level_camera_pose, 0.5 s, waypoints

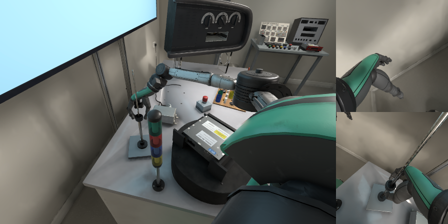R -114 439 500, -2 95 -31, -99 1 10, 36, tips 15 22 124, 24 74 125, 6 73 125, -9 40 64, -21 39 58. L -498 465 48, 1 100 -1, 97 -1 -23, 96, tips 15 12 123, 21 -106 124, 4 -106 125, -13 -107 122, -28 -104 102. Base. Head -42 38. Camera 1412, 2 64 77, 100 -2 0
R471610375498595469401501510036t500500500i500500500m500500500r500500500l500500500 L376616262501600499597499477096t500500500i500500500m500500500r500500500l500500500 B500500500 E500500

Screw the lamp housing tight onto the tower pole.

R471610375507595469402500478017t500509499i500497500m500494499r500501499l500501499 L376616262500600500597500477096 E500499
